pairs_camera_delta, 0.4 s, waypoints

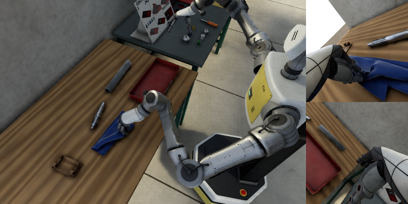R 156 -415 1276, -5 62 78, -98 -16 7, 104, tips 9 -10 133, 25 112 135, 7 113 135, -11 113 131. L -138 129 1079, -22 65 73, 90 -15 41, 0, tips 17 -43 136, 25 -55 136, 7 -56 137, -12 -52 132. Base. Camera 1803, 5 -62 -78

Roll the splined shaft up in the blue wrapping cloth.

R: position x=+0 y=+0 z=+0 | L: position x=+46 y=+23 z=-15 rotation rx=-0.2 ry=+0.2 rz=-0.3 grip=+1 thumb thumb_x=+3 thumb_y=-27 thumb_z=-10 index index_x=-3 index_y=+12 index_z=-5 middle middle_x=-1 middle_y=+8 middle_z=-5 | base forward=+0 left=+0 turn_left=+0.0
